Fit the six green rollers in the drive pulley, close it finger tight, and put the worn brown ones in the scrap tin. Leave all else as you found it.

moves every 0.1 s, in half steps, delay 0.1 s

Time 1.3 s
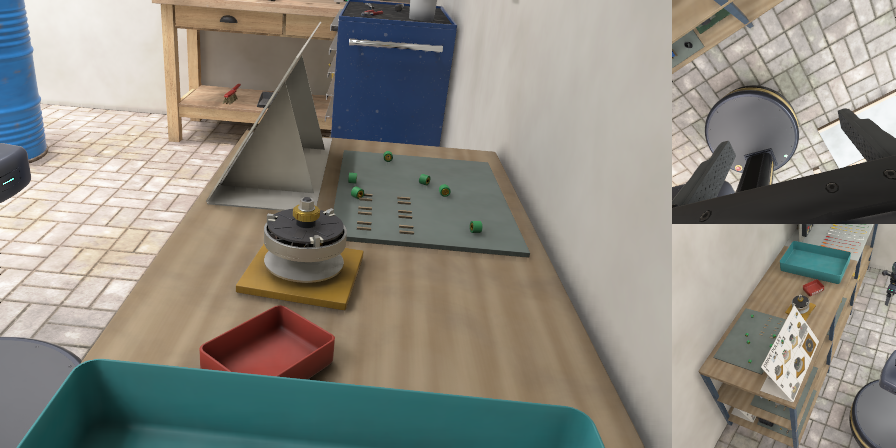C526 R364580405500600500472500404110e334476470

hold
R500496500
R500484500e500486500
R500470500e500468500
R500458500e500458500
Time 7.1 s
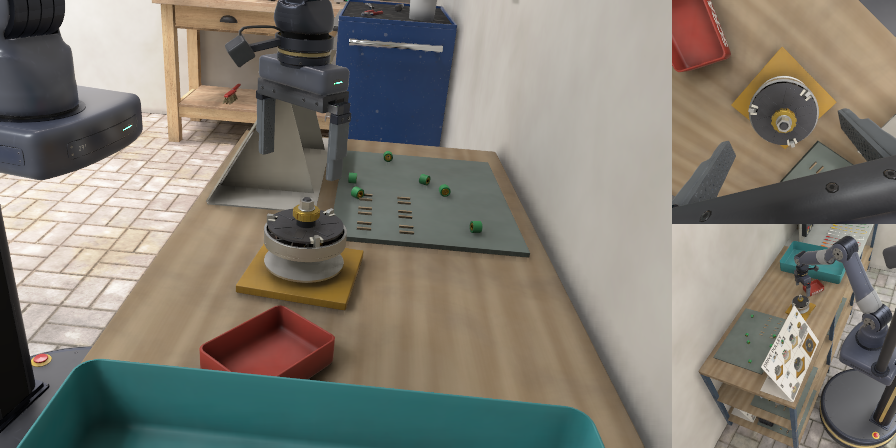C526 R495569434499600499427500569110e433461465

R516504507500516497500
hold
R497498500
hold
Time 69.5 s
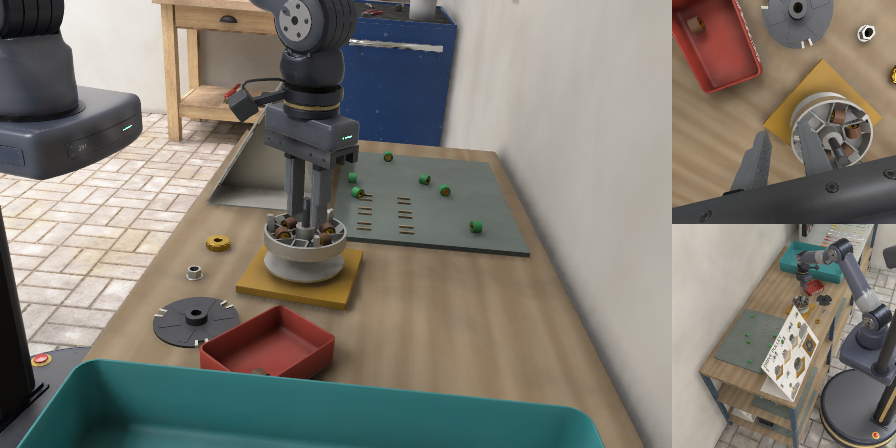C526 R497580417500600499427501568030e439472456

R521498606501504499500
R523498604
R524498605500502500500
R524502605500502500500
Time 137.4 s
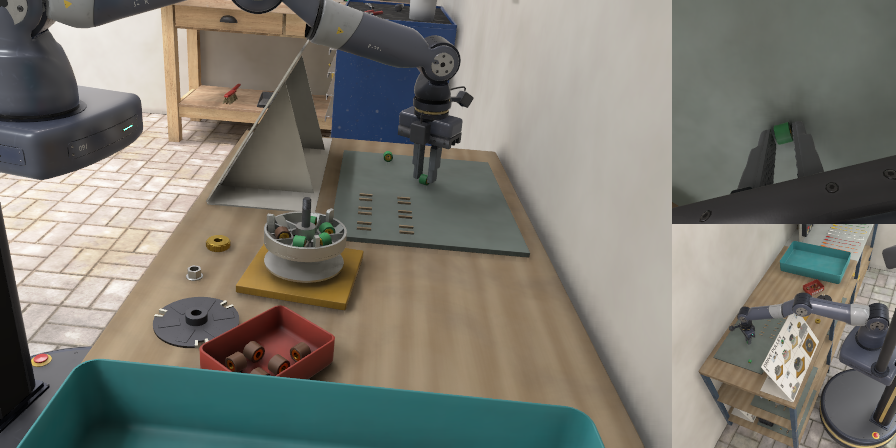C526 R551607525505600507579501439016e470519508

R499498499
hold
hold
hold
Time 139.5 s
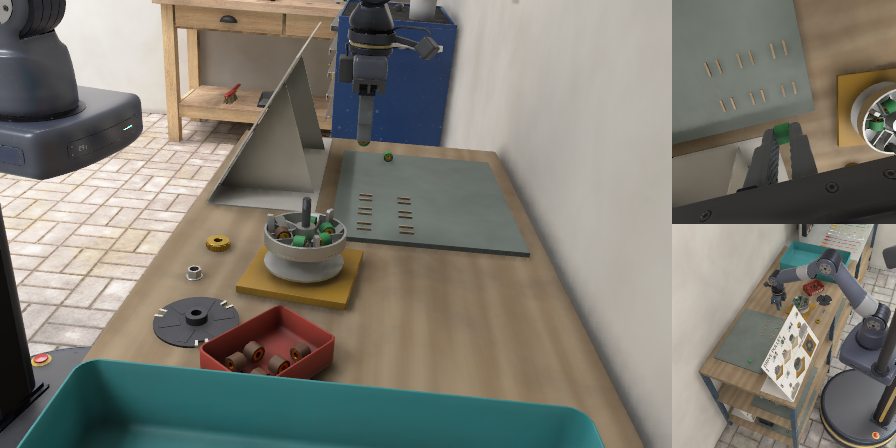C526 R515572474501600500493500400014e444466484

R437498415500548500500
R437506415500548500500
R440514418500546500500
R443532424499542501500
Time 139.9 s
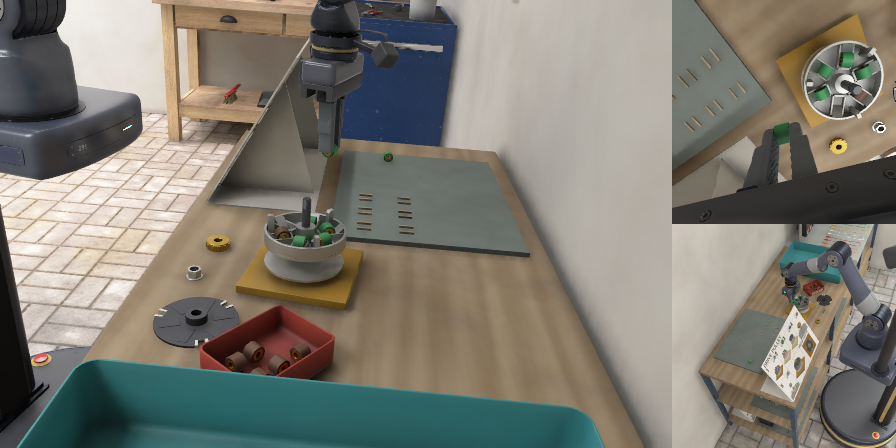C526 R501572456501600500458501409014e437461475

R453546433499536501500
R469550457500524500500
R484542479500510500500
R493522496
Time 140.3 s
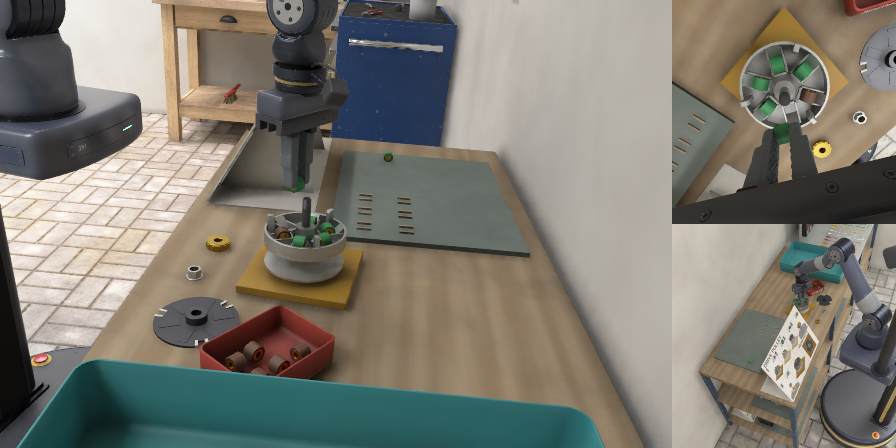C526 R492579442500600500437500423014e436463467

R497506500
hold
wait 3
R499500501
hold
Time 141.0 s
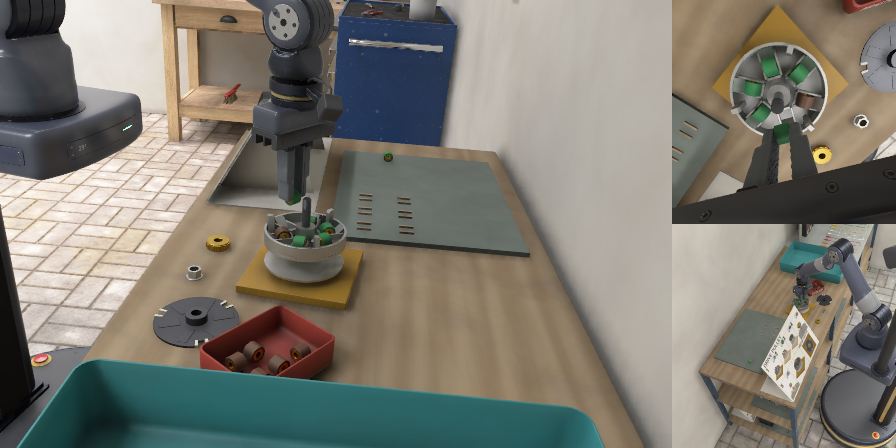C526 R491584441500600500435500424014e437465466

hold
R499498501
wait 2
R496518499500502500500
R496538499
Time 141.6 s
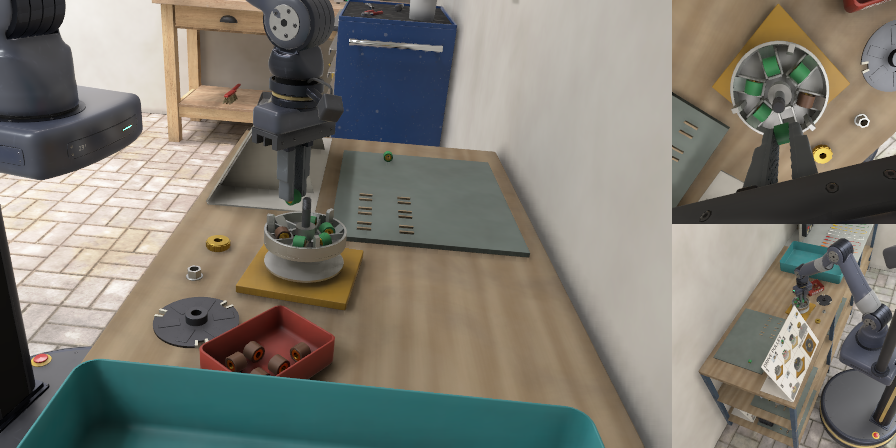C526 R491584441500600500435500424014e437465466

R496538499
R496528502
R497518500
R497512500
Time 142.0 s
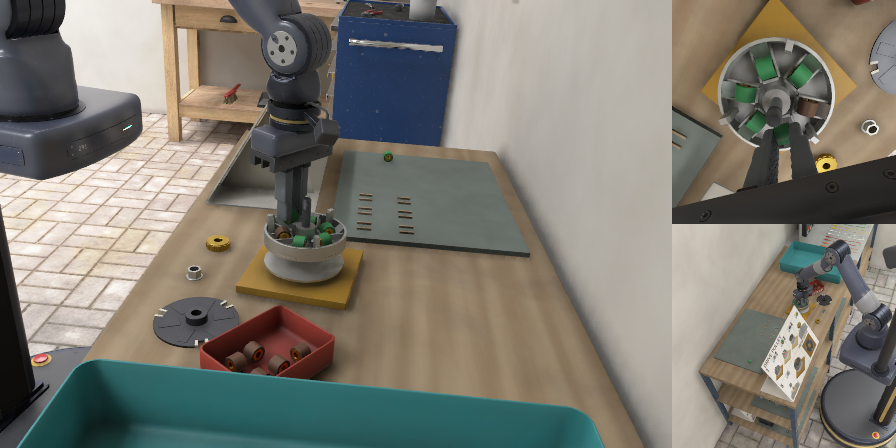C526 R491592441500600500435500424014e441468465

R497506497
R494506494
R493506493
R491508495
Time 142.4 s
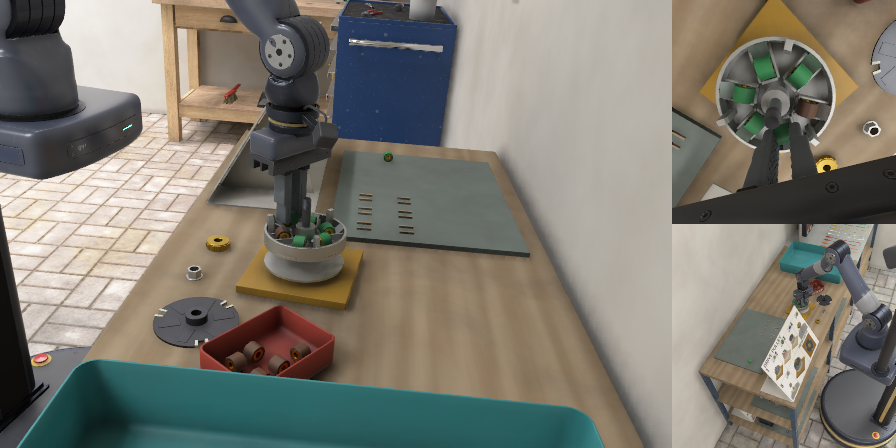C526 R491592441501600501435501424014e441469464

R496508499
R496504502
R497504500
R499504501
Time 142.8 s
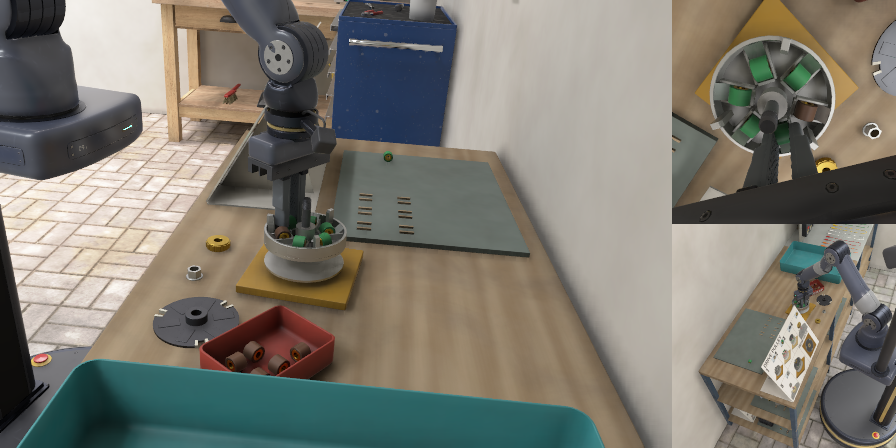C526 R490594441500600500435500424014e441470464

hold
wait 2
R497500500
R497500500500500500514
R497500500500500500505
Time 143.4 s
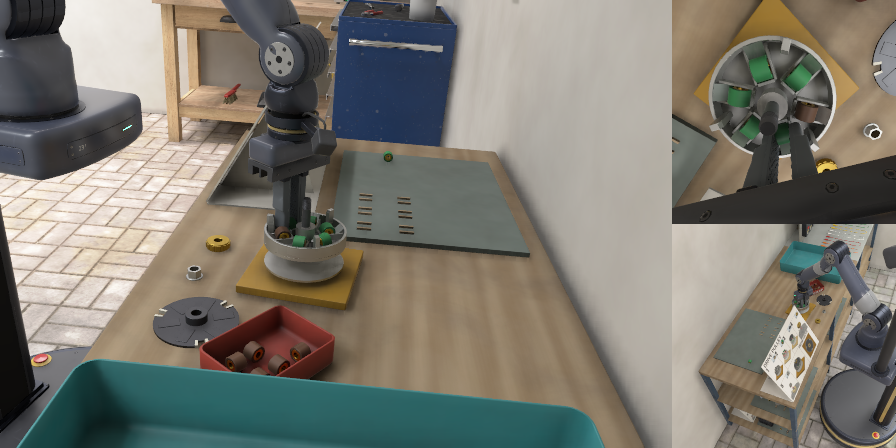C526 R490594441500600500435500424014e442470464

hold
hold
R497488500
R499470501
